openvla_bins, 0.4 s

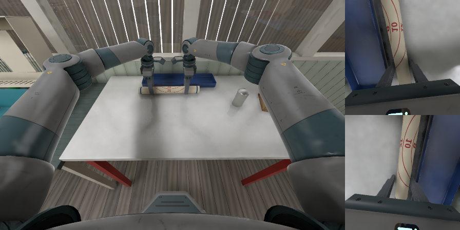R 89 -169 766, 0 65 76, -1 -76 65, 52. L -135 -163 762, 0 66 75, 1 75 -66, 52. Base. Head 0 49. Camera 1331, 0 -65 -76

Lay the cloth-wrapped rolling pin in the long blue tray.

129 128 129 128 128 128 93 129 128 128 129 128 128 91 128 128 128 128 128
